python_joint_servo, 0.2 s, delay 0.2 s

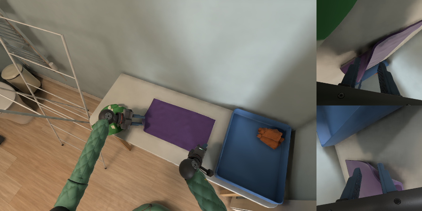R joints 12 27 -53 109 -22 -77 -25, 650 -100 40, 74 -19 -65, -66 0 -75, 33. L joints -4 13 10 99 67 -73 -121, 661 290 39, 45 -72 -53, 76 1 65, 35. Torso joints 932. Base. Camera 368 -44 953, 41 27 -87, 43 -90 -8
right.servo_j([0.207, 0.477, -0.929, 1.899, -0.381, -1.337, -0.441])
right.gripper.move(0.033)
left.servo_j([-0.076, 0.219, 0.169, 1.721, 1.174, -1.265, -2.106])
left.gripper.move(0.035)
torso.move(0.932)
base.move(0.000, 0.000, 0.000)

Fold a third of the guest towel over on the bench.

right.servo_j([0.157, 0.505, -0.922, 1.995, -0.392, -1.393, -0.434])
right.gripper.move(0.038)
left.servo_j([-0.100, 0.241, 0.204, 1.764, 1.185, -1.285, -2.063])
left.gripper.move(0.040)
